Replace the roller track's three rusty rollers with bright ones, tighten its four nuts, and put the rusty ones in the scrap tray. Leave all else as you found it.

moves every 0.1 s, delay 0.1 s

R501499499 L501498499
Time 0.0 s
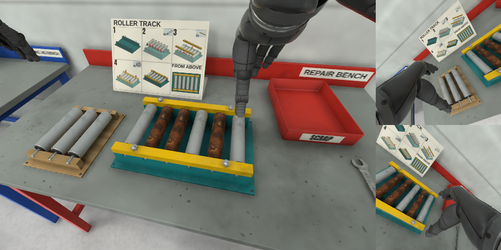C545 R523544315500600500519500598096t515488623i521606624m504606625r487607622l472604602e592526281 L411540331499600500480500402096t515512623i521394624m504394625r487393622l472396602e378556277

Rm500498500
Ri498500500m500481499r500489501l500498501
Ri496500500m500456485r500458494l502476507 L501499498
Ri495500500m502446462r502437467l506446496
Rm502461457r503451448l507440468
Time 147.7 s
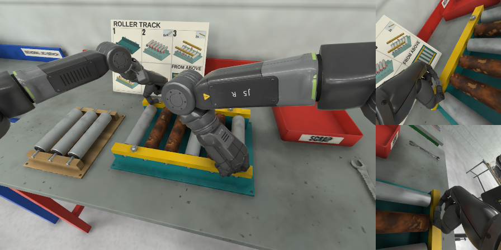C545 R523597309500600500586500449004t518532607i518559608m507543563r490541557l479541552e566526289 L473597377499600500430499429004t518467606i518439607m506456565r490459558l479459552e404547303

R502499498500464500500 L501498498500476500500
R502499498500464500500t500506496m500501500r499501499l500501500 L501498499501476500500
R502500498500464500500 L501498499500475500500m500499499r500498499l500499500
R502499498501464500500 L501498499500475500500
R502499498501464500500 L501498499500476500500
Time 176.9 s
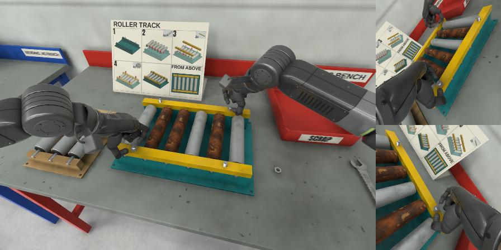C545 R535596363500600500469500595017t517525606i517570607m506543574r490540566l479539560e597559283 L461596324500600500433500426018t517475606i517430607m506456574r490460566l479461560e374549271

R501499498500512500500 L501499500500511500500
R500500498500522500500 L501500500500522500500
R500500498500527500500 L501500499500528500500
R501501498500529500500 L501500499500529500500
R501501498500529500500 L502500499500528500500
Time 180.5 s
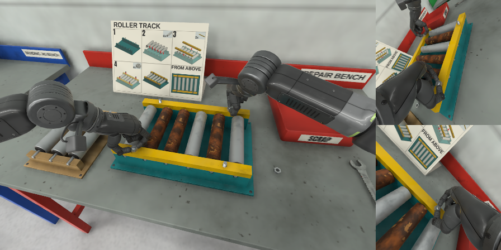C545 R535598364501600500492500600005t518532606i518560607m507543564r490541557l479541552e594559285 L461598324500600500418500443005t518467606i518439608m507456565r490459558l479460552e374551272

R500500499500468501500 L499500498500468500500m500499498r500499499l500499499
R500500499500468500500 L500499498499467500500
R500499499501468500500m500501500r499501499 L500499498500468500500
R500499499501468500500 L500499498500468500500r499499499e512493520
R501499499500468500500e490503506 L500500497500468501500
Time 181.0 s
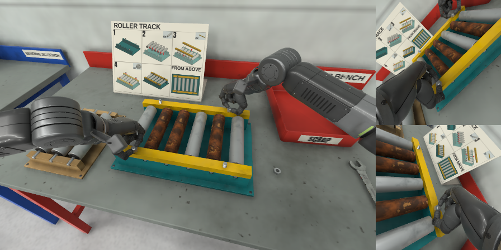C545 R535598364500600500438500579005t518533606i518561607m507545563r490542556l478542551e597562283 L461598323500600500462500407005t518467606i518439608m507455562r490458556l478459551e376550274

R501500499500468500500 L500499497500468501500
R501499499500468500500 L500499497499468500500
R500500499500467500500 L500500497499468500500
R500500498501470500500 L501500498500470500500
R500499498501480500500 L501500498500480501500
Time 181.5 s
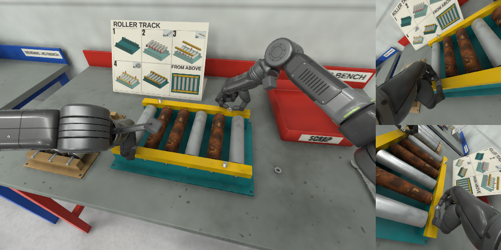C545 R535597364499600499405500532005t518533606i518561607m507545563r489542556l478542551e587562288 L461597322500600499519500402005t518467606i518439608m507455562r489458556l478459551e386545287

hold
hold
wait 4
Rt500501500i501497499 Lt500498499i501504498
Rt500500499i500499500 Lt500499500i500501500
Rt500499500i500501500 Lt500501500i500499500
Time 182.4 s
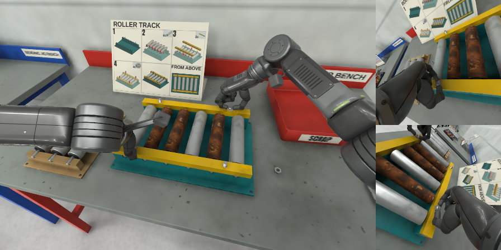C545 R535597364499600500402499521005t518533606i518561607m507545563r489542556l478542551e582560290 L461597322499600500531500405005t518467606i518439608m507455562r489458556l478459551e391544292

Rt500498500i500502500 Lt500502500i500498500
Rt500497501i500502500 Lt500503500i500498500
Rt500497500i500503500 Lt500504500i500497500
R501499499t499494501i499506500m500499504r500500503l500499502 Lt499507500i498491499m500501504r500500503l500500502
Rm500499506r500499504l501497503 Li498491499m500502507r500501504l500501503
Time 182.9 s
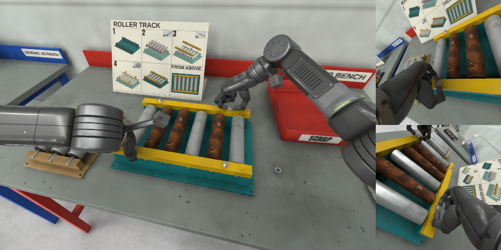C545 R535598364500600500402500521010t518530606i518564608m507545563r489542556l478542551e582561290 L461598322499600499530500405009t518470606i518437608m507455562r489458556l478459551e391544292

Rt499496500m500500506r500498507l501498505 Lt499503501m500501509r501503504l501502506
Rm500500506l500499503 Li500500501r500501505
R501499499500510500500m500499505r500500503l500500502 L500498499500510500500i500502500m500500504r500500504l500500503
R502499499500529500500r500500502l500500502 L500498500500529499500r500500504l500500502
R502499498500543500500m500500502r500500502e539502484 L501499500500543499500m500500502r500500502l500500502
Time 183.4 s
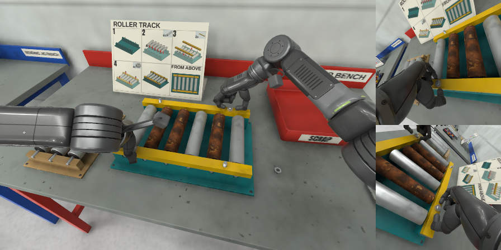C545 R535598364500600500403500526018t517524606i517569608m507544572r490541563l478539556e583561289 L461598322499600499526499403018t517476607i517429608m507457572r490459563l479460557e389545291

R501498497500546500500l501500502 L501499499501546500500r500500502
R501498497500546500500i500501500r500500502e520497490 L501499500501547500500e476506464
R501498498501546501500l500500501e508502495 L501499500500546499500
R501500498501546501500l500500501 L501498501500545499500
R501499499500544501500 L501498501500544499500
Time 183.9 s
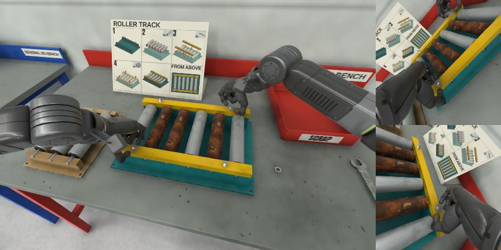C545 R535597363501600500444501583018t517524606i517570608m507544574r490540566l479539559e597561283 L461598323498600499456499410017t517476607i517430607m507457574r490460566l478460559e376548273

R500499499500543500500 L502499500500543499500
R501498499500543500500 L502499500500543499500
R500499498500544500500e472493514 L502499500500544499500
R500499498499545500500e466488515 L502499500500545499500
R500499498499546499500 L502498499500546499500
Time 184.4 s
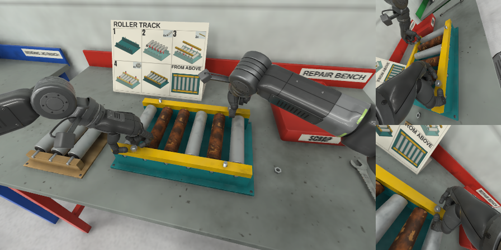C545 R535597363499600501528500596018t517524606i517570608m507544574r490540566l479539560e589559287 L461598324499600500403499476017t517476607i517430607m507457574r490460566l478460559e376550274

R500498498500533499500 L502498499500533499500
R500499497500514499500 L501499499500514500500
L501498498501503500500
hold
hold
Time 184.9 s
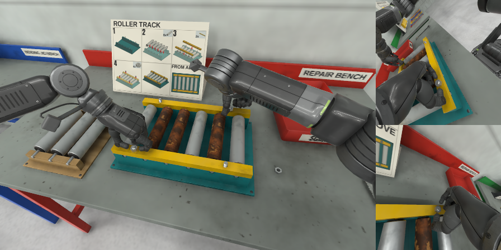C545 R535597363500600501567499574018t517524606i517570608m507544574r490540566l479539560e578557291 L462597324500600500402500522017t517476607i517430607m507457574r490460566l478460559e381550282

Rt500501500i500498500 Lt500499500i500501501
Rt501505500i501495500 Lt501495500i501504501
R501499499 Li501505500
Ri500495500 Li501505500
Ri500495500 Li500505500
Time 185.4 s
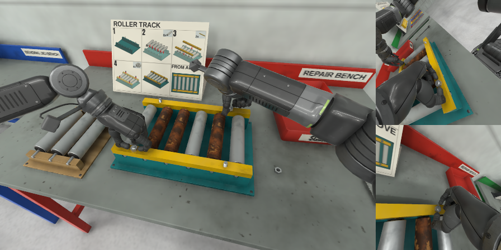C545 R535597363500600500567499574014t517527606i518567608m507544574r490540566l479539560e578557291 L462597324500600500402500521013t517473607i517433608m507457574r490460566l478460559e381550282

Rt500501500i500495500 Lt500499500i500505500
Rt500502500i501495500 Lt500498500i501505500
Rt500503500i501495500 Lt500497500i500501500
Rt500499500i500499500 Lt500496499i500500499
Rt500502499i500498499m500500499r500500499l500500499 Lt500500499i500502499
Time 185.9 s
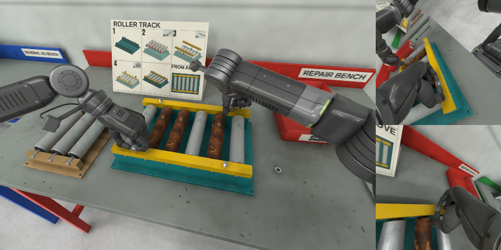C545 R535597363500600500567499574007t518530606i518559608m507544574r490540566l479539560e578557291 L462597324500600501402500521006t518469607i518439609m507457574r490460566l478460559e381550282

Rt500505498i500496497m500500497r500500497l501500497 Lt500499499i501505498m500500499r500500499
Rt500506498i501495497 L501499499t500497498i501507497m500500497r500500497l500500498
Rm500500497r500500497l501501497 L501499499500499500500t500495498i501508497l501500497
R501499500500490500500m500500497r500500497 L500499499500490501500m500500497r500500497
R502499500500477500500m500500497l500500498 L499499499500477501500t501495498m500500497r500500497l501499498
R502499500500470501500i501494497m500500497r500500497l500500498e527500491 L499499499500470500500m500500497l500500498
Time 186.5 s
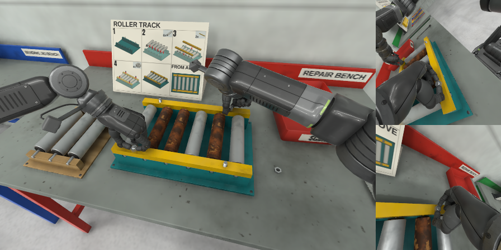C545 R535597363501600500563500578005t517532606i518560608m507544570r490540562l479540556e579557291 L462597324500600500401500516005t517468606i518440608m507457571r490460563l479460557e381550281

R502499500500468501500 L499500499500468500500m500500497r500500497l500500498
R502499500500468500500m500500497r500501497l500501498 L499500499500468500500m500500497l500500498
R501499500500467500500 L499500498500467500500t500495498m500500497r500499497l500499498
R501499500500467500500m500500497r500501497l500501498 L499500498500467500500e494497489
R501499500501467501500 L499500498500467500500m500499497r500499498l500499498
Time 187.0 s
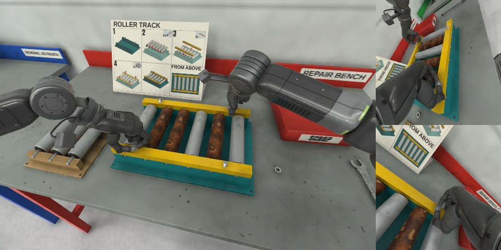C545 R535597363500600500518500598005t518532607i518560608m507544566r490541559l479540553e592558286 L461597324500600500406500467005t518467606i518440608m507457566r490460559l479460554e375550273

R501499500501468501500e513503493 L499500498500468500500
R501499500500468501500m500501499r500501499l500501499 L499500498500468500500
R501499500500468500500 L499500498500468501500m500499499r500499499
R501499500500468500500 L500500498500467501500
R500500499500468501500 L500500497500467500500
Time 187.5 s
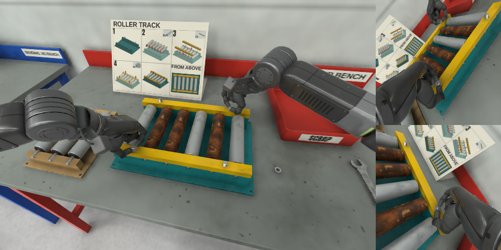C545 R535597364500600499461500592005t518532606i518560608m507545563r490542556l478542551e597560283 L461597323500600500440500420005t518467606i518440608m507455563r490458557l478459551e375549272

R500500499500467501500 L500499497500468500500
R500500499501468500500 L500499497500468501500e519491527
R500499499501468500500 L501500497500468501500
R500499499500468500500 L501500497500468501500
R501499499500468500500 L501500497500469500500
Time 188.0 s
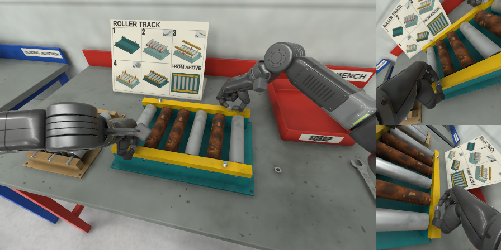C545 R535597364500600500414500550005t518532606i518560608m507545563r490542556l478542551e591562286 L461597322500600500500500400005t518467606i518440609m507455563r490458556l478459551e383545284

R501499498500478501500 L500500497500478500500
hold
R501499498500498500500 L501500498499498501500
hold
hold
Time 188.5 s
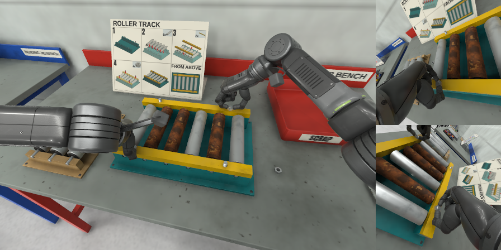C545 R535597363499600499402499521005t518533606i518560608m507545563r490542556l478542551e582560290 L461597322500600500531500405005t518467606i518440609m507455563r490458556l478459551e390544292

Rt500502499i501494497r500501500 Lt500496498r500499500
Rt500501499i500498499 Lt500498499i501503498
Rt500499500i500501500r500499500 Lt500501500i500499500r500501500
Rr500499500 Lr500501500
Rt500498500i500501500 Lt500502500i500498500
Rt500497501i500502500 Lt500503501i500498500
Rt500495500i500505499m500500501 Lt500505500i499495500m500500501
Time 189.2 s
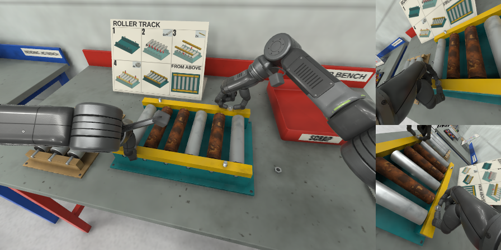C545 R535597363500600499402500521008t518531606i518563608m507545563r490542556l478542551e582560290 L461597322500600499531499405008t518469606i518437608m507455563r490458556l478459551e390544292

R501499499t500494501i499508499m500499505r500498503l500499501 Lt499507501i498491499m500501505r500502503l500501504
Rt499496500i499506500m500498507r500499506l501498505 Lt499505500i498491499m500501506r500501506l500501503
Ri499502500m500499507r500499505l501497505 Li499496500m500500506l501503504
R500499499501501500500m500500506l501499505 L500498499500501500500i500501500m500500506r500500503l501501504
R501499499501516499500r500500502l500500504 L500498499500516500500m500501505r500500502l500500504e487500486
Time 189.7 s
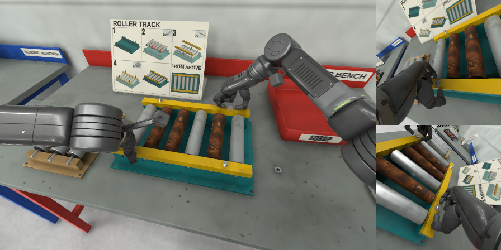C545 R535597363500600499402500521017t517525607i517570608m507543570r490540561l479540555e582560290 L461597322500600499530499405019t517476607i517428608m507456569r490459562l478460555e390544292

R503499498500534499500r500500502e534504486 L501499500500534500500r500500502
R502499497500545500500r500500502l500500502 L501499500500545500500r500500502l500500502
R501498497501547501500r500500502 L501498499501547499500r500500502
R500501497500545501500m499500501r500500502e515501492 L500499500501546499500
R501499499500544501500 L500499501500545499500
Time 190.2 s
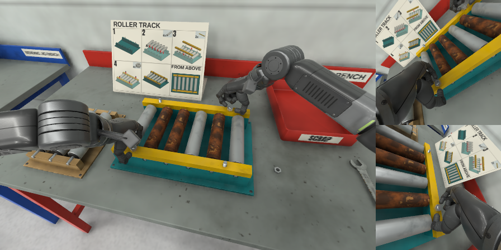C545 R535597363501600500435500576017t517525607i517569607m507544574r490540565l479539559e595561284 L461598323499600499467499406018t517476606i517430608m507457574r491460565l479461560e379547278

R501499499500544501500 L501498501500544499500
R501498498501544501500 L502498500501544499500
R500498498500545500500 L502498500501544499500
R500499498500544500500 L502499499500544499500i500501500
R499499498500545500500 L502499498500545499500
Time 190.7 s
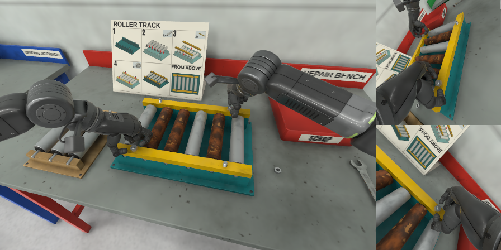C545 R535597363500600500509500600017t517525607i517569608m506544574r490540566l479539559e594560285 L461598324499600500409499458019t517476606i517429608m507457574r490460565l479461560e375550271

R500499498500546500500e464491515 L502499499500546500500e515497524
R500498498499543499500 L502499500500543500500
R501498498499527499500 L502498500500527500500
L502499499500510500500
R501499497500502500500 L501498498
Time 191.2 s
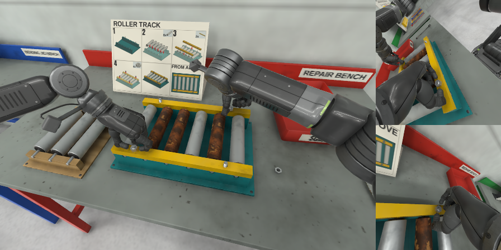C545 R535597363500600500566500575017t517525607i517569608m506544574r490540566l479539559e579557291 L462598324500600500402500520018t517476606i517431608m507457574r490460565l479461560e381549281

hold
hold
Rt501503500i501497500 Lt500497500i500503500
Rt501505500i501495500 Lt501495500i501505500
R501499499 Li501505500
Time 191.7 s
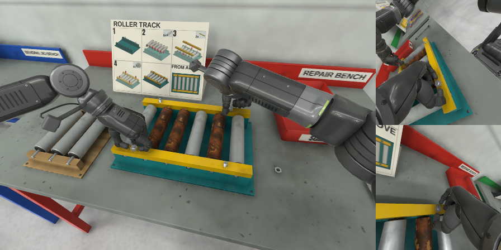C545 R535597363500600500567500574016t517525607i517569608m506544574r490540566l479539559e578557291 L462597324500600500402500521017t517476606i517431608m507457574r490460565l479461560e381549282

Ri500495500 Li500505500
Ri500495500 Lt500498500i500505500
Rt500502500i500495500 Lt500498500i501505500
Rt500503500i501495500 Lt500497500i501503500
Rt500503500i501495500 Lt500497500i500499500
